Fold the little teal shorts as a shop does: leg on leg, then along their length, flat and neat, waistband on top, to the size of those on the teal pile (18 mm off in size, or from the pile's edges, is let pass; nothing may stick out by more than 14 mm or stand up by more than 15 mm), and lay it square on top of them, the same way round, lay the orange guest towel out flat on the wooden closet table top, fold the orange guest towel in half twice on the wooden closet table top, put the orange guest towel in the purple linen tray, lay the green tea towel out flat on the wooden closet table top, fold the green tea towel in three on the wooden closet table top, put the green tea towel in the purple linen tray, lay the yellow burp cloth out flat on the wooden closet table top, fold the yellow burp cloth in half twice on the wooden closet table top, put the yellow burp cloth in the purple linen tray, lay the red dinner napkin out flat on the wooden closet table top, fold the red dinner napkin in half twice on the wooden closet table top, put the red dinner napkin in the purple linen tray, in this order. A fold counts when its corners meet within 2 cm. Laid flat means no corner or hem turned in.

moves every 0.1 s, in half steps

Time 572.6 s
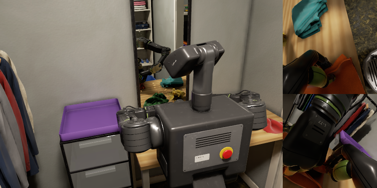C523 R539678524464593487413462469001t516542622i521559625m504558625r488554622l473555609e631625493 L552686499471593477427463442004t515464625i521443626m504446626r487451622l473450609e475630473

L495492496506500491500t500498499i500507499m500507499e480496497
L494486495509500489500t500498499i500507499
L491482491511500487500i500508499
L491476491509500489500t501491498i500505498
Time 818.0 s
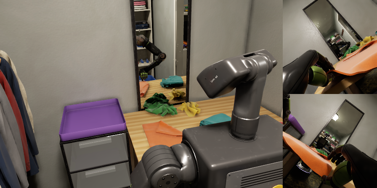C523 R569696476468554578479416550048t515515625i521579626m504579625r487578622l472583610e655654431 L514688469497558581502582442001t515460624i522444626m504444625r487450622l473447609e467673357

R502528499t500482500i500517500m500518500r500517500l501513497 L499500498
R502530499r500517500
R502528499
R500518500l499503499
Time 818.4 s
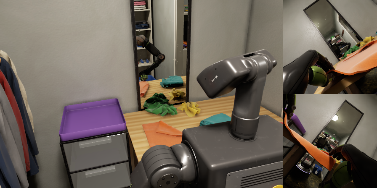C523 R569702476468553579480415549082t515498625i521595626m504596625r487596622l473595607e654657430 L514688469497557582502582443001t515460624i522444626m504444625r487450622l473447609e467673357

R498508504
R499502506
R500500507
R500500510m500498500
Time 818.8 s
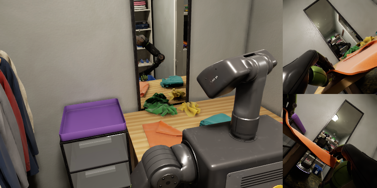C523 R569703477468553579480415549085t515497624i521597625m504598625r487597622l472597606e653657430 L514688469497557582502582443001t515460624i522444626m504444625r487450622l473447609e467673357

R500500510
R500500507i499498500
R499500506
Rm501498500
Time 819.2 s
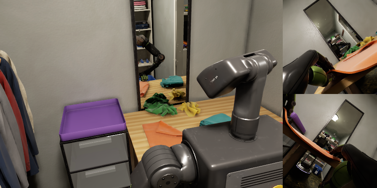C523 R569703478468553579480415549085t515497624i521597625m504597625r487597622l472597606e653657431 L514688469497557582502582443001t515460624i522444626m504444625r487450622l473447609e467673357

hold
Ri500498500
hold
R500500500
R500498500t500501500i500497500r500495500l501496502
R498492501t500506501i500495501m500498501r500493500l501495502
R497484502t500504500m499495501r500497500l500498501
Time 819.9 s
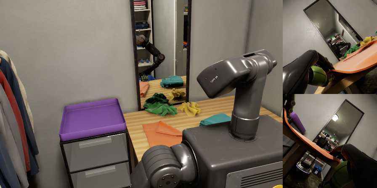C523 R569702479468553579480415549082t515499625i521595625m505596625r487593622l473594608e653657431 L514688469497557582502582443001t515460624i522444626m504444625r487450622l473447609e467673357

R496476505t500503500i500496501m499498500r500497500l500497501
R496470505t500507500i500495500m500498499
R496470505t500503500i500497500m500496500
R496472505t500503500i500497500m500495500r500496500l500496501e503486510
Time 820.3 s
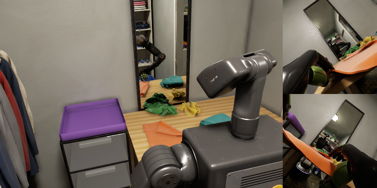C523 R568697480468553578480415549070t515505625i521589626m504592625r487590622l473591609e655655432 L514688469497557582502582443001t515460624i522444626m504444625r487450622l473447609e467673357

R498476504t500502499i500496499m500495500
R500482500t500508500i500492500m500495500r500496500l500494500
R502486499t500503500i500496500m500495500r500496500l500495500
R502486499t500509500i500495500m500489500r500490500l500496500
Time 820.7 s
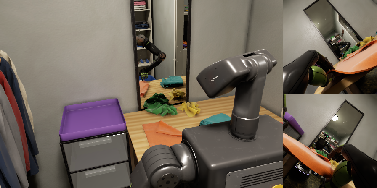C523 R568693480468553578480415549059t515510625i521583626m504585625r487585622l473584609e655652433 L514688469496557582502582443001t515460624i522444626m504444625r487450622l473447609e467673357

R500486497t500503500i500495500m500495500r500495500l500495500
R499486496t500509500i500489500m500490500r500490499l500495500
R499488498t500503500i500495500m500495500r500494499l500496500
R499492498t500504500i500495500m500495500l500495500
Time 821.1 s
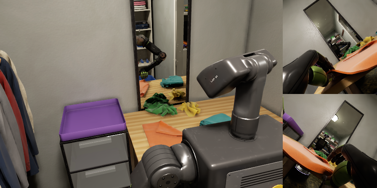C523 R568691480468553578480415549042t515517625i521574625m504575625r487574621l473579609e656652433 L514688469497557582502582443001t515460624i522444626m504444625r487450622l473447609e467673357

Rt500504500i500497500m500497500r500498500
Rt500504500
Rt500504499i500498499r500494500l500494500
Rt500505500i500496500m500495500r500496500l500495500
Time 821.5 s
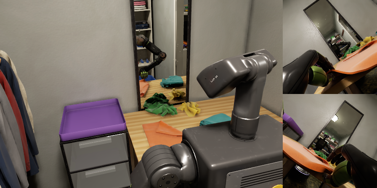C523 R568691480468553578480415549035t515521625i521571625m504572625r487571621l473574609e656652433 L514688469497557582502582443001t515460624i522444626m504444625r487450622l473447609e467673357

R500498497t500503500i500498500m500499500r500495500l500494500
Rt501509498i500496499m500498499r500497500
Rt500503500i500499500m500499500r500495500l500496500
Rt501508498i500496499m500496499
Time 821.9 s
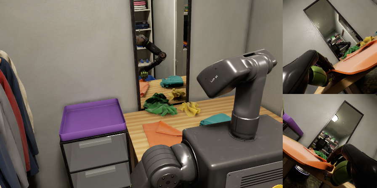C523 R568691480468553578480415549025t516529623i520567625m504569625r487566621l473567609e656652433 L514688469497557582502582443001t515460624i522444626m504444625r487450622l473447609e467673357

Rt500500501i500501500m500500501r500499500l500499500
Rt500507498i500496499m500498499r500499500l500499500
Rt499499501i501498501m500496500r500501500l499500500
R499500498i500498501m500496500
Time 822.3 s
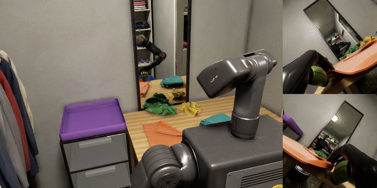C523 R568691480468553578480415549018t515533623i521564624m504566625r487564621l473566609e656652433 L514688469497557582502582443001t515460624i522444626m504444625r487450622l473447609e467673357

R500502497t500500502i500498501m500497501r500497500l500497500
R502502499t500503500i500496500m500496500
R502502499i500498500m500499500r500495500l500495500
R500502500t501509497i500495498m500497499r500495500l500495500
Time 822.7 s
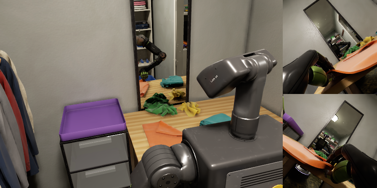C523 R568691480468553579480415549013t515533624i521561625m504562625r487561621l472563609e656652433 L514688469497557582502582443001t515460624i522444626m504444625r487450622l473447609e467673357

R499502498t501514496i500492498m500496499
Rt501515495i500492498
Rt501510496m500497499r500499500
Rt501510496i499493498m500497499r500498500l500498500
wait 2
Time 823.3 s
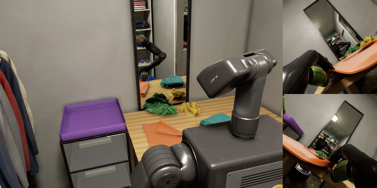C523 R568692480468553578480415549002t516541622i521559625m504558624r487555621l472557609e656652433 L514688469497557582502582443001t515460624i522444626m504444625r487450622l473447609e467673357

Ri500492497r500499500
R500494500497500500500
R500488503494500499500
R500480503493500498500
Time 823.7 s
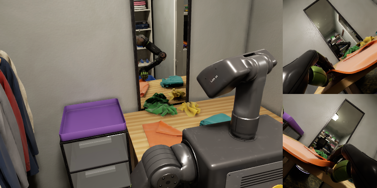C523 R568691480468555577479417551002t516541622i521559625m504558624r487555621l472557609e657651433 L514688469497557582502582443001t515460624i522444626m504444625r487450622l473447609e467673357

R500480503495500496500
R500484503
R498490501
hold
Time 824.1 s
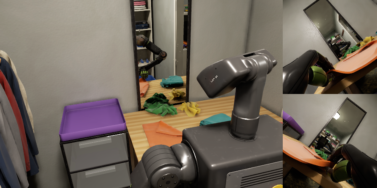C523 R567688481469557576478418553002t516541622i521559625m504558624r487555621l472557609e658650434 L514688469497557582502582443001t515460624i522444626m504444625r487450622l473447609e467673357

hold
R500496500 L500496500
R501486502496500498500 L500486500497500500500
R501472504493500498500 L498470504494500499500
R499452508489500495500e512470516 L496454508489500498500
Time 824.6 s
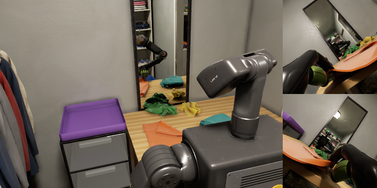C523 R568685481469559575477419555002t516541622i521558625m504558624r487555621l472557609e659648434 L514685469497559581502581441001t515460624i522444626m504444625r487450622l473447609e466672357

R495440511486500495500m500497499e513462521 L495440511484500499500
R495432511485500493500e513458521 L497432512484500499500
R495430511485500493500t501510496e510458520 L498430514484500499500
R495428511485500493500l500499500e507458520 L498430514483500500500
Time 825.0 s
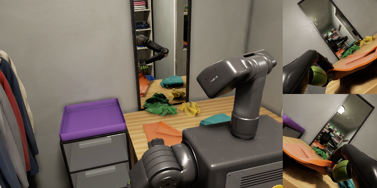C523 R567672484472568568474427563002t516541622i521558625m504557624r487555621l472557609e661639439 L513672472497568573503574432001t515460624i522444626m504444625r487450622l473447609e461669366

R497426510485500493500e505454521 L497426512483500500500
R498424511485500493500e502450523 L498422511483500500500
R495422514484500495500e499448526 L497420512483500500500
R493418515484500495500e494444526 L495416514482500499500
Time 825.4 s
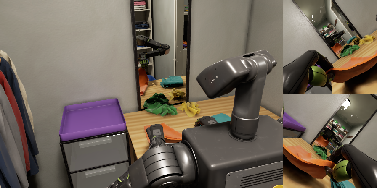C523 R566657486476577559471436571002t516540622i521558625m504557624r487555621l472556609e662629444 L512656475497577564503564423001t515460624i522444626m504445625r487450622l473447609e457663381

R495414514482500493500e492438526 L495414514482500499500t502481492i499511495m501505498
R495414514482500493500e491436524 L495414514482500499500t501484494i499510496m500504498
R498414514482500493500t501511496 L498416514482500499500
R499418513484500492500 L499420513483500500500e508442576
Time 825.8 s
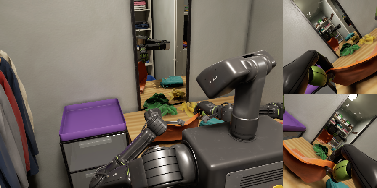C523 R565639490480585549468447578002t516540622i521558624m504557624r487555621l472556609e660616449 L511639478498585553504553415001t515460624i522444625m504445625r487450622l473447609e458653399

R500422510485500493500 L501424509484500499500
R499426508486500495500 L499426508484500499500m501504499
R499428506486500495500r500499500 L499430508487500499500
R499428506489500495500 L499430508487500499500
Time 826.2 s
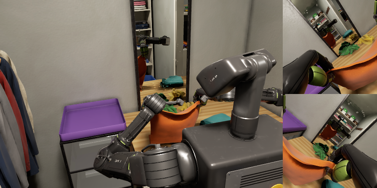C523 R565623492484590540466457583002t516540622i521558624m504557624r487554621l472556609e658605451 L511624480498590543504543410001t515460624i522444625m504445625r487450622l473447609e461641413

R499430508489500495500 L499430508487500499500
R499432508489500495500 L498432507490500500500
R499436506489500495500e482456506 L498436504490500500500e504432532
R500442503489500495500 L498438501487500499500e493424525
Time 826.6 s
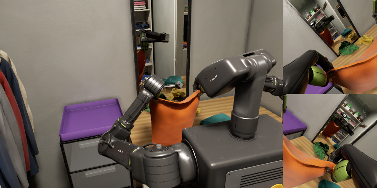C523 R565610494487594532464465587002t516540622i521558624m504557624r487554621l472556609e654596453 L511610482498594535504535406001t515460624i522444625m504445625r487450622l473447609e464628422

R497446500489500495500 L497442500487500499500e492424516
R497450500490500497500 L499448498492500499500e491432509
R497454500493500498500 L499454498494500499500e490440503
R499460498495500496500 L499460498494500499500e490448500
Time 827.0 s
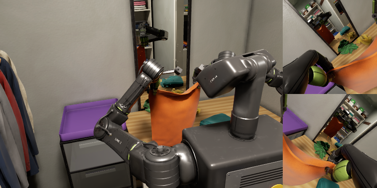C523 R565600494489596525463472589002t516540622i521558624m504557624r487554621l472556609e650589453 L511599482499596528504528404001t515460624i522444625m504445625r487450622l473447609e462613424

R498460497496500498500 L499462498496500501500e490448497
R499472498496500498500 L499472498496500501500e493462498
R499482498 L500480497e498472497
R502492499 L500492497499500498500e495488496
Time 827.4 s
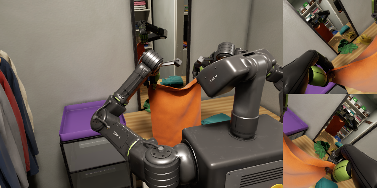C523 R565593494491597523463475589002t516540622i521558624m504557624r487554621l472556609e648585454 L510593482499597525504525403001t515460624i522444625m504445625r487450622l473447609e460604424

hold
hold
L500498497
hold
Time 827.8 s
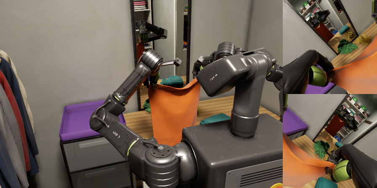C523 R565593494491597523463475589002t516540622i521558624m504557624r487554621l472556609e648585454 L511593482499597524504524403001t515461624i522444625m504445625r487450622l473447609e460603423

hold
hold
hold
hold
